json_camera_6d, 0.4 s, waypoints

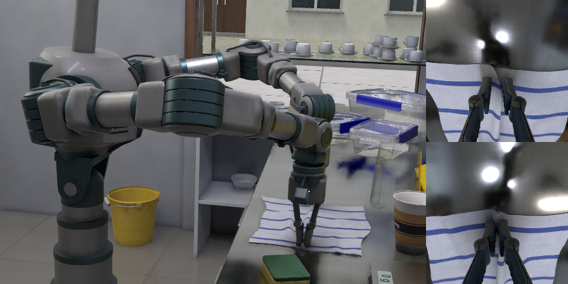R 185 197 1273, -3 97 23, -97 -8 22, 3. L 238 134 1507, -3 97 23, 97 8 -21, 16. Base. Camera 501, 3 -97 -24
{"right": {"position": [0.185, 0.197, 1.273], "rotation": [-0.231, 0.220, -0.948, -0.972, -0.083, 0.218], "gripper": 0.003}, "left": {"position": [0.238, 0.134, 1.507], "rotation": [0.223, -0.221, 0.949, 0.974, 0.078, -0.211], "gripper": 0.016}, "base": [0.000, 0.000, 0.000]}

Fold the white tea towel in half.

{"right": {"position": [0.185, 0.199, 1.274], "rotation": [-0.228, 0.221, -0.948, -0.973, -0.083, 0.215], "gripper": 0.005}, "left": {"position": [0.237, 0.143, 1.510], "rotation": [0.222, -0.224, 0.949, 0.974, 0.082, -0.209], "gripper": 0.016}, "base": [0.000, 0.000, 0.000]}
